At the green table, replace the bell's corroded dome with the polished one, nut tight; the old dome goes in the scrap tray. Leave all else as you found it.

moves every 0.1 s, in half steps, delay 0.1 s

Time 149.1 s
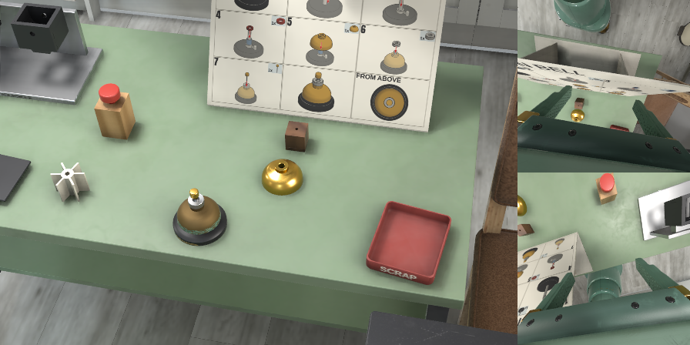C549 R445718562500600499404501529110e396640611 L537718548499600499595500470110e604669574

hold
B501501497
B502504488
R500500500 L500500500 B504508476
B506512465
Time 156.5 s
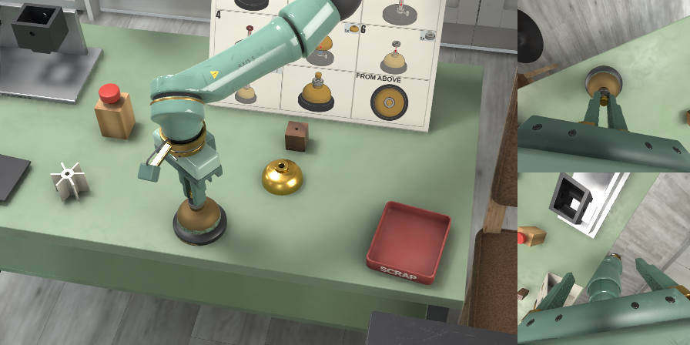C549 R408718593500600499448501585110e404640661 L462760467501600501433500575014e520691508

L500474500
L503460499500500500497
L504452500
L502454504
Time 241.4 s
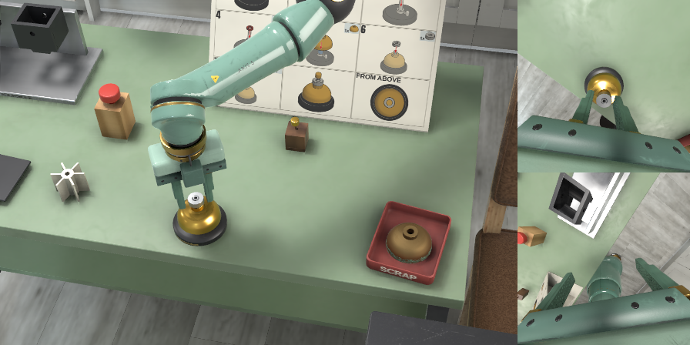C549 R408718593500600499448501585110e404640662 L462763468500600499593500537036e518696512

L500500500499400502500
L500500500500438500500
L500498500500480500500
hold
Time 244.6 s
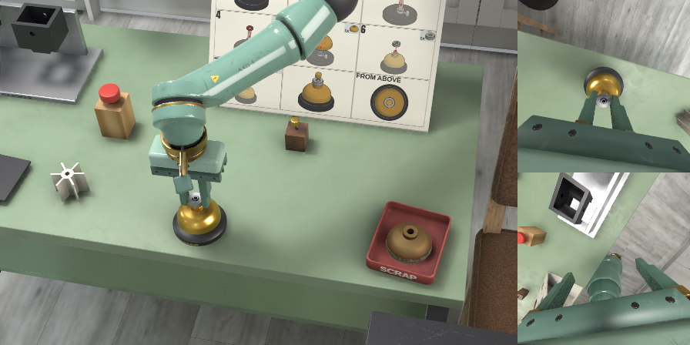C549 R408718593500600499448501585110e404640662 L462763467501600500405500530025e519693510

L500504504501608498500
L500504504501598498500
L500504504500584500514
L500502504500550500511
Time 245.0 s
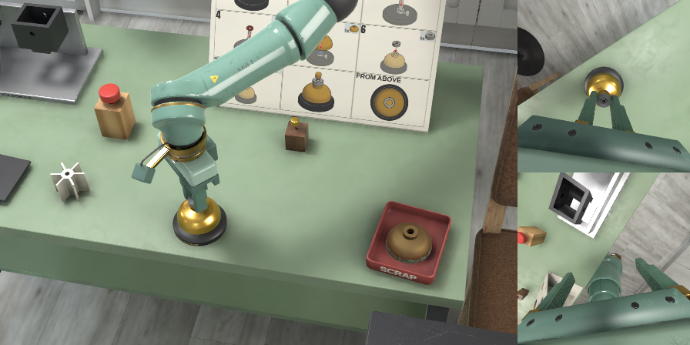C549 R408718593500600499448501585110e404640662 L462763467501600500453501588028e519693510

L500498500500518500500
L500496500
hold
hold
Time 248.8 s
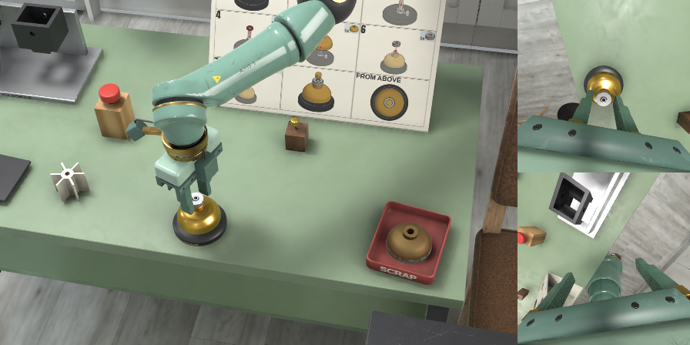C549 R408718593500600499448501585110e404640662 L462763467501600499556500583034e518696512

hold
L500500500500508500500
L500500500500546500500
L500502500500588500500
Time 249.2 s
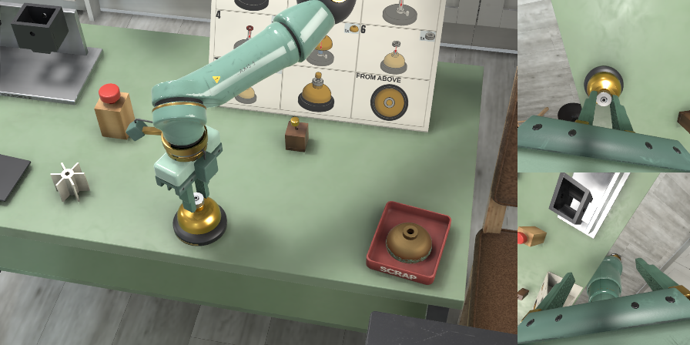C549 R408718593500600499448501585110e404640661 L462763467501600499558500581025e518696512

L500502500500606500500
L502504501500610500500
L501504503500610500500
L502504504500610500500
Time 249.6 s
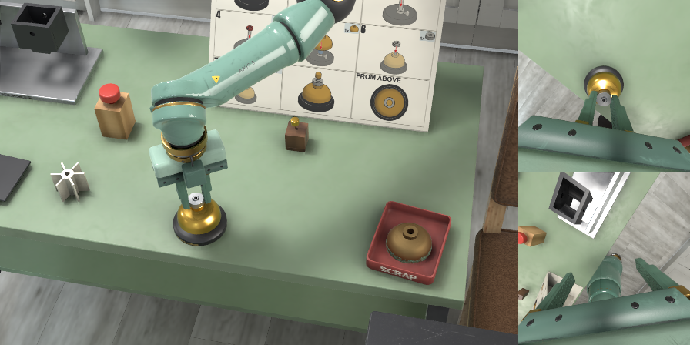C549 R408718593500600499448501585110e404640661 L462763467500600499598500521025e518695511

L502504504500608500500
L501504503501610498500
L501504503501610498500
L502504501501610498500
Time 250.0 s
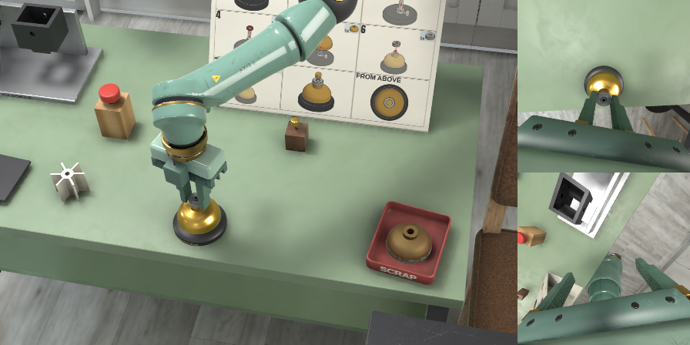C549 R408718593500600499448501585110e404640662 L462763467499600499581500441025e518695511

L503506502500610500500
L503506502500608500500
L504506500501610498500
L504506500501610498500
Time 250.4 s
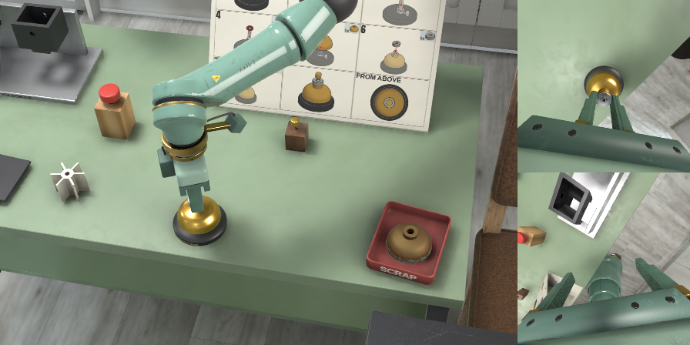C549 R408718593500600499448501585110e404640662 L462763467498600500511500401025e519695511

L503506499500610500500
L503506499500610500500
L503506499498610499500e503494495
L503506499498610499500
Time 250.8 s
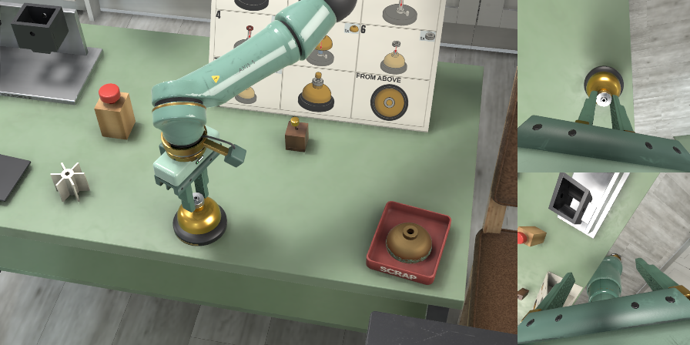C549 R408718593500600499448501585110e404640662 L462763467499600501433500426025e518694510

L503506499500608500500
L503506499500608500500
L503506499500610500500
L501506498500608500500
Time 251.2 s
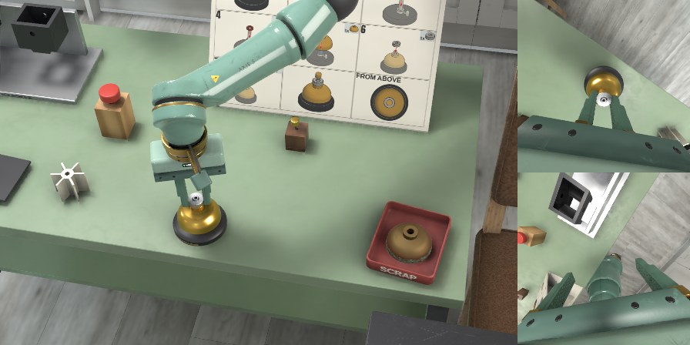C549 R408718593500600499448501585110e404640662 L462763467500600501401500490025e519693510

L501506498500608500500
L503506499500608500500
L503506499500600500500
L502506501500584500514
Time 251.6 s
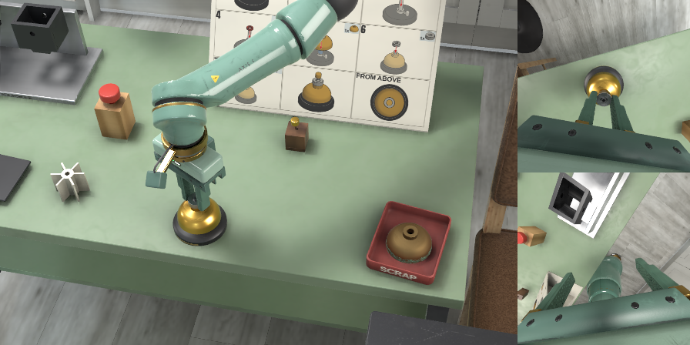C549 R408718593500600499448501585110e404640661 L462763467501600501432500574025e519693509

L502504501500548500511
L500500500500516500500
hold
hold
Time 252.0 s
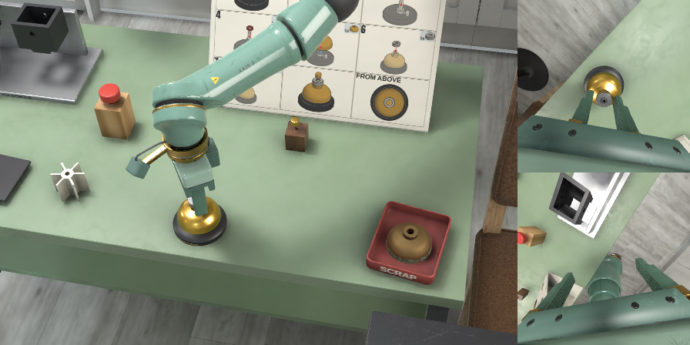C549 R408718593500600499448501585110e404640661 L462764467501600500467500594036e519693509

hold
hold
hold
hold
L502500501499454502500
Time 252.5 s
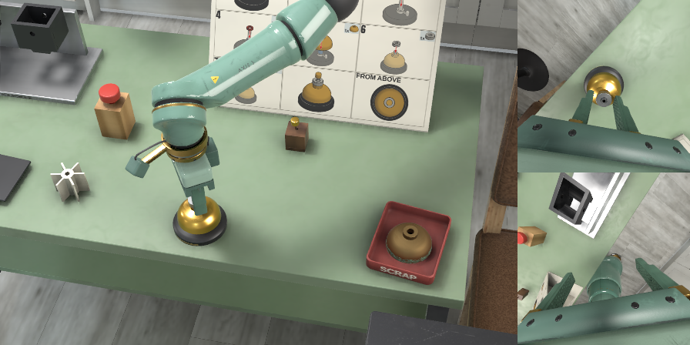C549 R408718593500600499448501585110e404640662 L462763467501600500467500594036e519693509

L502500501500408500500
L502498501500394500500
L499498502500392500500
L500500500500394500500
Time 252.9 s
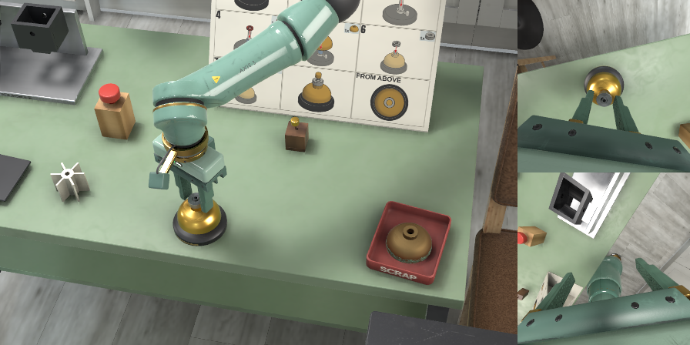C549 R408718593500600499448501585110e404640662 L462763467501600501416500555036e519693510

L500500500500394500500
L502500501500392500500e499496497
L502498501500394500500
L500498500500392500500
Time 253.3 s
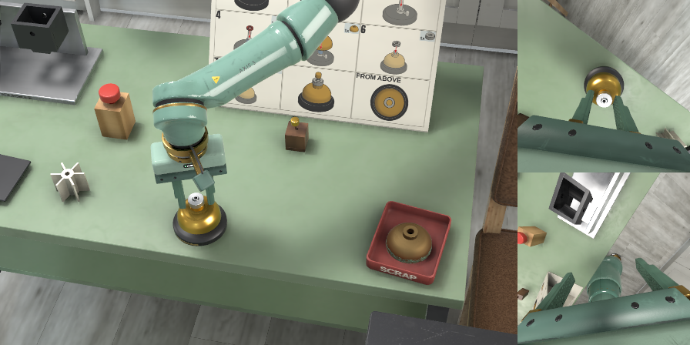C549 R408718593500600499448501585110e404640662 L462764467500600501403500476036e519693510

L499500502501392498500
L502498501501394498500
L502498501500392500500
L502498501500392500500
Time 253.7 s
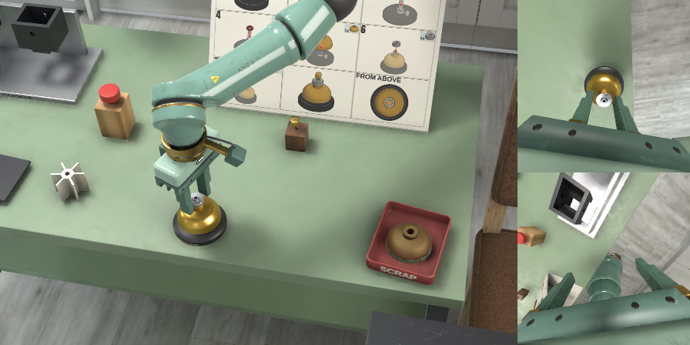C549 R408718593500600499448501585110e404640661 L462763467499600501451501413036e518693510

L500498500500392500500
L500498500500394500500
L500498500500394500500
L500498500500392500500
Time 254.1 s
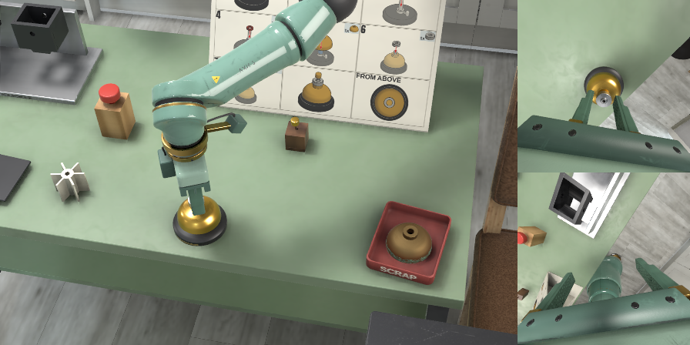C549 R408718593500600499448501585110e404640661 L462763467499600500530501405036e519694511

L502498501500392500500
L500498500500394500500
L500500500500394500500e498498499
L500500500500392500500
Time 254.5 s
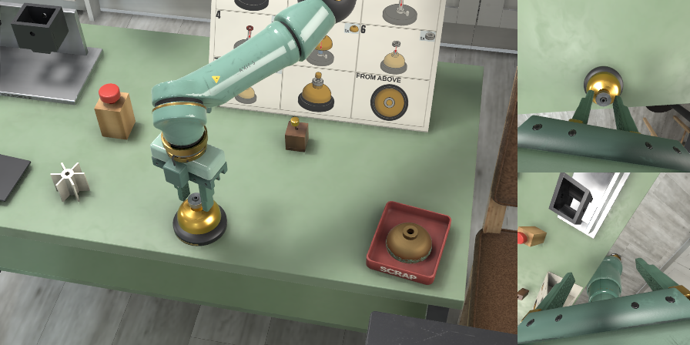C549 R408718593500600499448501585110e404640661 L462763467499600499591500458036e518695511

L500498500500392500500
L501498503500392500500
L502500501500394500500
L501500498500394500500
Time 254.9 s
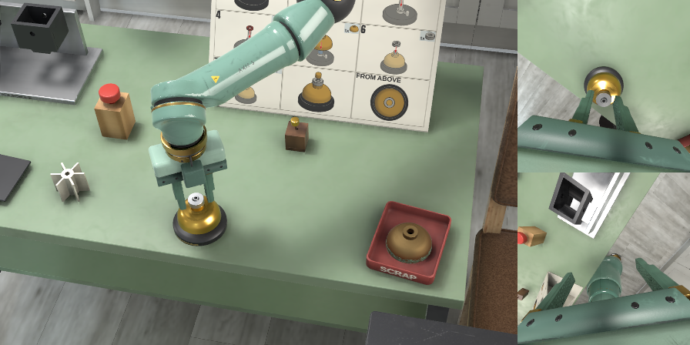C549 R408718593500600499448501585110e404640661 L462763467500600499593500538036e518695512

L500498500500400500500
L500498500500440500500
L502498501500480500500
hold
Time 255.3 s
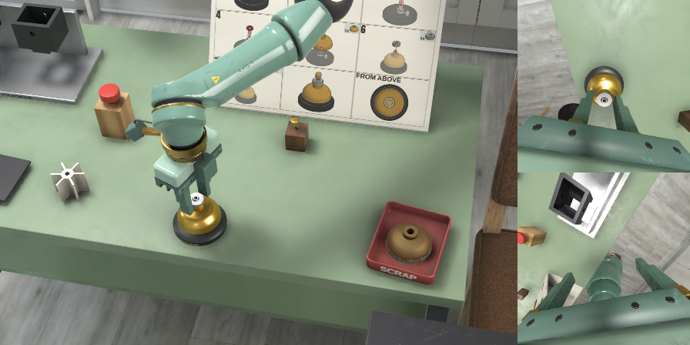C549 R408718593500600499448501585110e404640661 L462763467501600500557500582036e517696512

L502500501500500500464
L500500500
hold
hold
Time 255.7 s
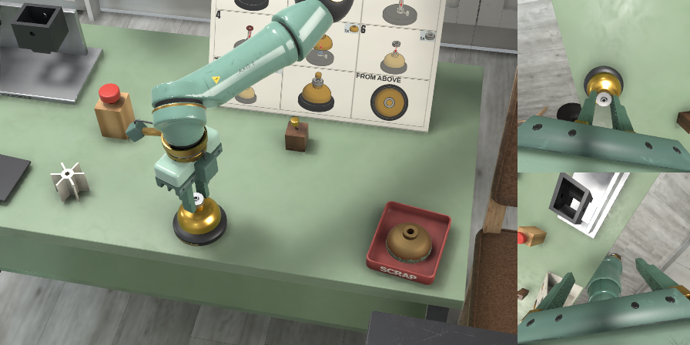C549 R408718593500600499448501585110e404640661 L462763467501600500556500583026e517696512

L500498500499508502500
L500500500499546502500
L500502500500588500500
L500504500500606500500
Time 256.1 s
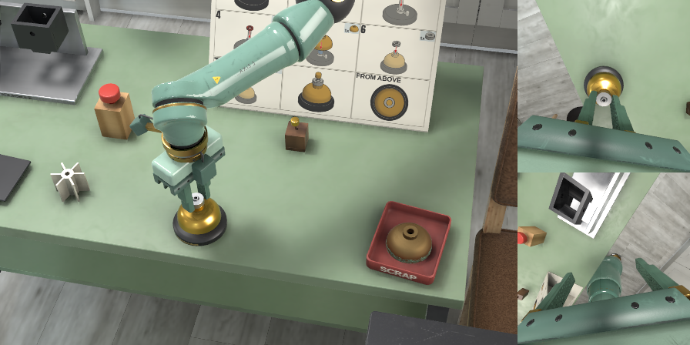C549 R408718593500600499448501585110e404640661 L462763467500600500575500566026e517696512

L500504500500608500500
L499504502499610502500
L501504503499610502500e510498492
L502504501500608500500
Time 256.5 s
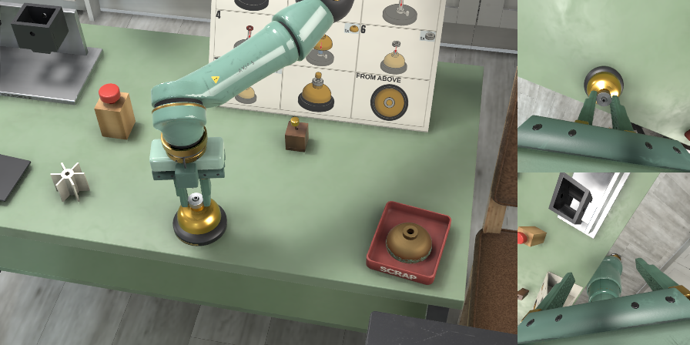C549 R408718593500600499448501585110e404640661 L462763467500600499600500499026e517695512

L502504501500608500500
L502504501500608500500
L502504501500610500500
L502504501500610500500
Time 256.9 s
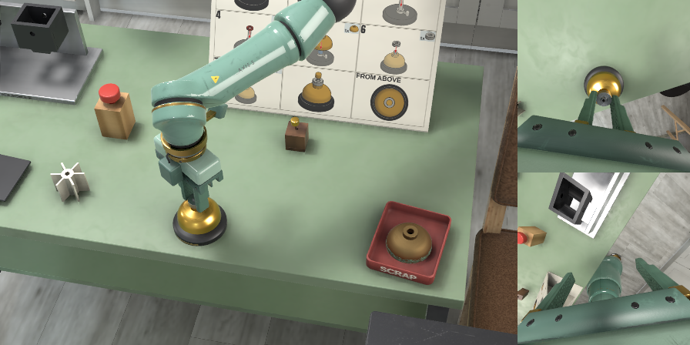C549 R408718593500600499448501585110e404640662 L462763467499600500567500426026e518694511

L502504501500610500500
L502504501500608500500
L503504499500610500500
L503504499500610500500
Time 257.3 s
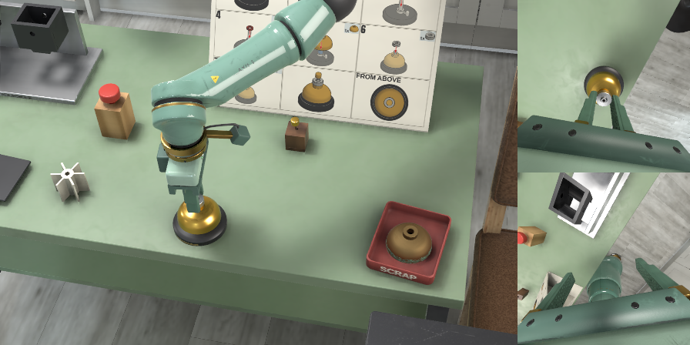C549 R408718593500600499448501585110e404640661 L462763467499600500490500401026e518694510

L503504499500610500500
L501504498500608500500
L501504498500608500500
L501504498500610500500
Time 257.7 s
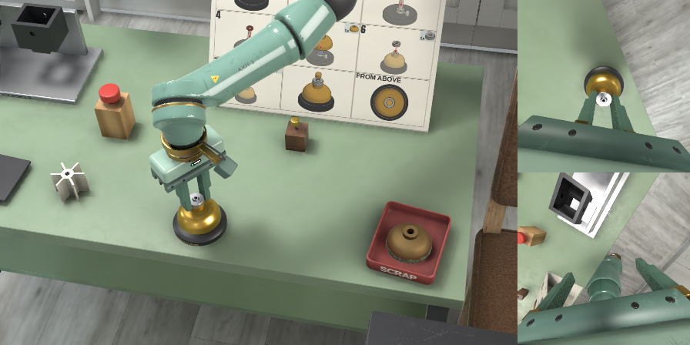C549 R408718593500600499448501585110e404640662 L462763467500600501413500450026e518694510

L501504498500610500500
L501504498500610500500
L499504497500610500500
L499504497500610500500
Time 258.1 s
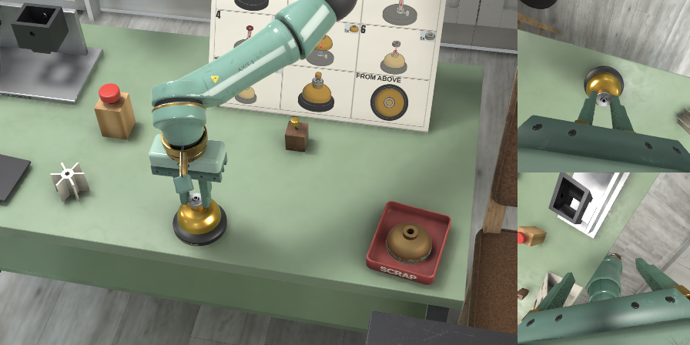C549 R408718593500600499448501585110e404640661 L462763467501600501405500531026e518693510

L499504497499608502500
L498504499499598502500
L500504500499582502515e504496493
L498502499499550502510
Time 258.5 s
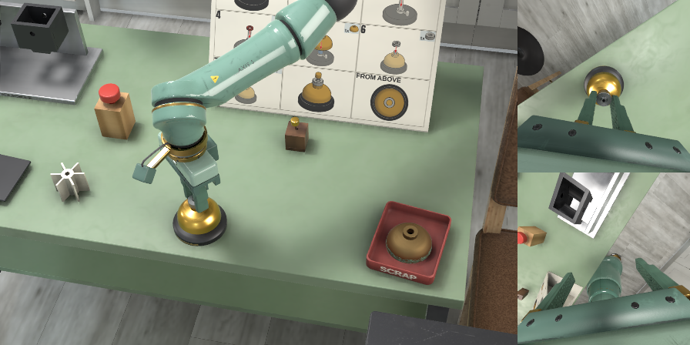C549 R408718593500600499448501585110e404640661 L462763467501600500453500589026e518693510

L498498499
L502496501500502500500
hold
hold
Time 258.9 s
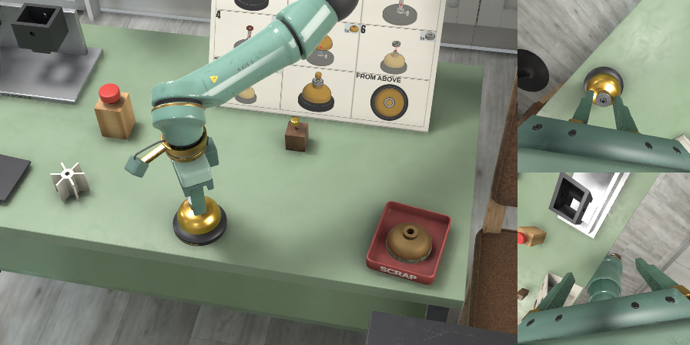C549 R408718593500600499448501585110e404640661 L462763467501600500467500594036e519692509

hold
hold
L500498500
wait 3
L502500501500454500500
L502498501500408500500
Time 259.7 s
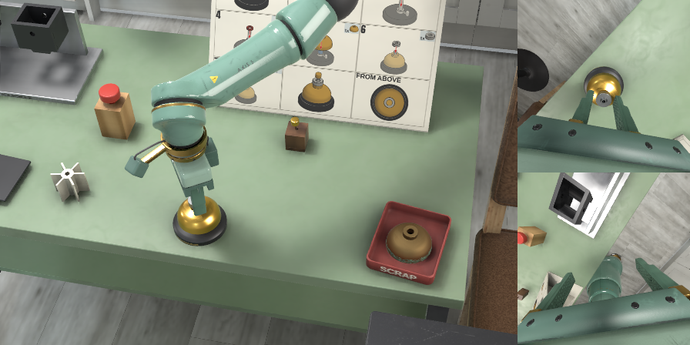C549 R408718593500600499448501585110e404640662 L462763467501600500467500594036e519692509

L500498500500394500500
L500500500500394500500
L500500500500392500500
L500500500500390500500
